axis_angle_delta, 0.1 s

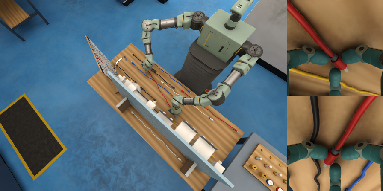R 409 -409 3, -6 -28 -96, 92 -38 5, 22, tips 0 -20 133, 16 9 131, -17 10 133. L 575 113 3, 15 26 -95, -96 28 -8, 23, tips 0 20 133, 16 -10 131, -17 -10 133. Base. Camera 910 134 1301, -20 -26 -94, -70 72 -5

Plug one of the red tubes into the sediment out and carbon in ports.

right position: 0.0 -0.1 -0.1; rotation: -0.79 0.50 -0.36 0.2; gripper: 2.4; thumb: 0.0 0.0 0.0; index: 0.2 0.2 0.2; middle: 0.0 0.0 0.0
left position: 0.0 0.1 -0.2; rotation: 0.81 0.55 0.22 0.3; gripper: 2.4; thumb: 0.0 0.0 0.0; index: 0.3 -0.1 0.3; middle: 0.0 0.0 0.0
base: 0.0 0.0 0.0
